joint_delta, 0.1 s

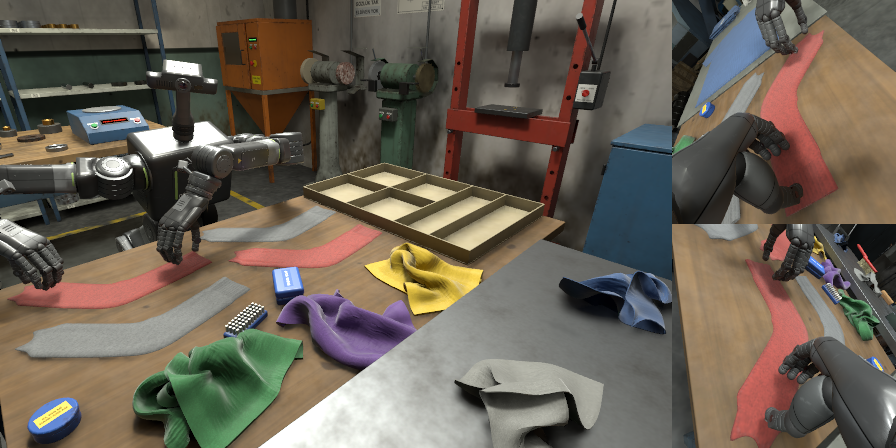R joints 81 109 -50 104 127 -71 -44, 403 -488 840, 0 0 -100, 76 65 0, 46, tips 15 17 124, 21 77 125, 4 78 125, -12 78 122, -28 80 109. L joints 121 -6 -85 69 104 -60 -8, 510 -229 838, 0 0 -100, -11 99 0, 46, tips 15 -17 124, 21 -78 126, 4 -77 125, -12 -78 122, -28 -80 109. Torso joints 81. Base. Camera 1329 -550 1272, -64 65 -42, 72 70 -2

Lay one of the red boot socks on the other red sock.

R500504484506501515493501t500500500i500500500m500500500r500500500l500500500 L493500496502495505499499t500500500i500500500m500500500r500500500l500500500
